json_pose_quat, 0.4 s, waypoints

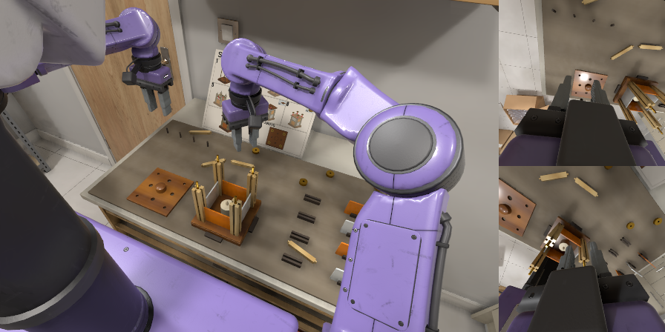R 491 57 213, 5 0 -100, 74 -68 4, 32. L 519 342 218, 0 0 -100, 0 -100 0, 40. Base. Camera 39 -136 626, 65 26 -71, 40 -92 3
{"right": {"position": [0.491, 0.057, 0.213], "rotation": [0.010, 0.915, 0.402, 0.023], "gripper": 0.032}, "left": {"position": [0.519, 0.342, 0.218], "rotation": [0.001, -1.000, 0.001, 0.000], "gripper": 0.040}, "base": [0.000, 0.000, 0.000]}

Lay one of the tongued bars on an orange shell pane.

{"right": {"position": [0.553, 0.084, 0.129], "rotation": [0.026, 0.782, 0.622, 0.041]}, "left": {"position": [0.519, 0.341, 0.218], "rotation": [0.000, -1.000, 0.001, 0.000]}}
